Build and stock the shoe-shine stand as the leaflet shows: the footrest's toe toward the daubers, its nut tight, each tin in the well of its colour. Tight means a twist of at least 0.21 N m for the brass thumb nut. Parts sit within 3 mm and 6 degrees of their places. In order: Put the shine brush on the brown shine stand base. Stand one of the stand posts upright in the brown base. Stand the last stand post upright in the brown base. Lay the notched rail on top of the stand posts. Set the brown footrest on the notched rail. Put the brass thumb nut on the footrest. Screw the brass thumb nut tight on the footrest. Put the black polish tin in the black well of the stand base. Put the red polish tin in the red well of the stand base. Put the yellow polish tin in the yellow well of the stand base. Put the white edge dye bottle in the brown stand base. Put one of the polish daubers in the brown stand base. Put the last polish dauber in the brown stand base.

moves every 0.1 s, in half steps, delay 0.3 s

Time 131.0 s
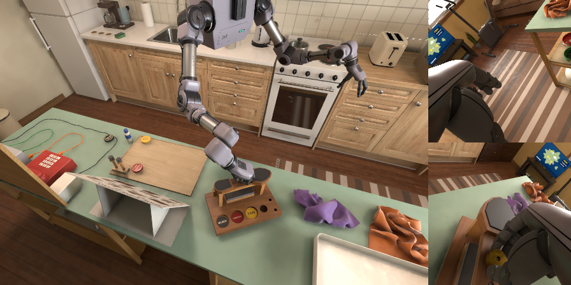C546 R525682372499600501599501485018t513530624i522563625m505563625r489540561l473538555e466636445 L686659504500600500433500574096t515512623i526395624m505394625r484394622l460398603e609637568

R500500500498602501500t505524492i499486496m500488495l500501498
R500500500498606501500t504522493i499488496m500489496r500501498l500501498
R500500500498604501500t504520494m500490496r500501499
R501500502498604501500t503519494i499489496m500491496r500501499l500501499
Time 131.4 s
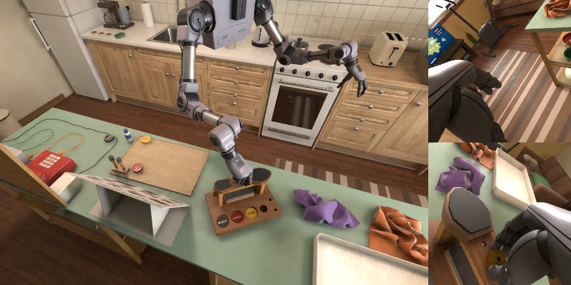C546 R525682372500600501563501422019t514529624i522563626m505563625r488541557l473539552e468645459 L686659504500600500433500574096t515512623i526395624m505394625r484394622l460398603e609637568

R501502502500604503500r500501499
R503502500500604503500t503521493i499488496m500490496
R503500500500602503500t504525491i499486495m500488495
R501500502500598503500t504528489i499484494m500487494
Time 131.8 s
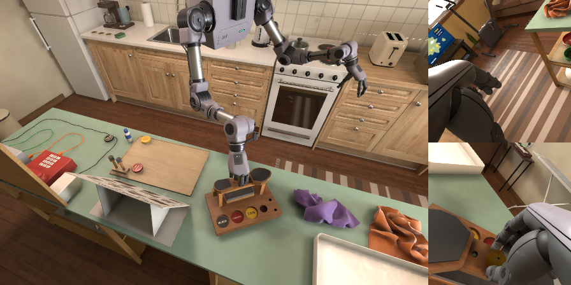C546 R525682372501600500493501400020t514529624i522563625m505563625r488542556l472540551e484647465 L686659504500600500433500574096t515512623i526395624m505394625r484394622l460398603e608637568

R501500502500578503500
R501500502501552502500t504529489m500486494
R501500502501538502500
R501500502501534502500t504528489
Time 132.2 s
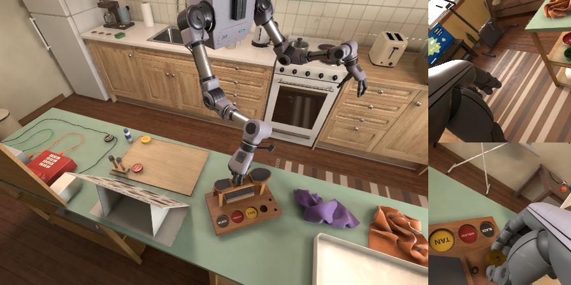C546 R525682372500600500434500425019t515529624i522563625m505562625r488543555l472540551e499642461 L686659504500600500433500574096t515512623i526395624m505394625r484394622l460398603e608637568

R501500502500534500500t504527490i499484495m500487495
R500500500500534500500t504526490i499485495
R500500500500534500500m500488495
R500500500500534500500t504524491
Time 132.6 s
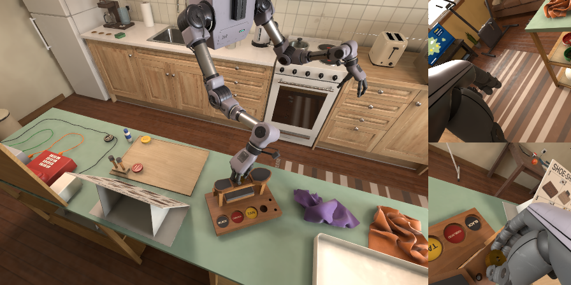C546 R525682372500600500416500445019t514529624i522563625m505562625r488543555l472540551e505637457 L686659504500600500433500574096t515512623i526395624m505394625r484394622l460398603e608637568

R500500500500534500500i499486495
R500500500501532502500t503523492m500489495
R501500502502534499500
R501500502502532499500
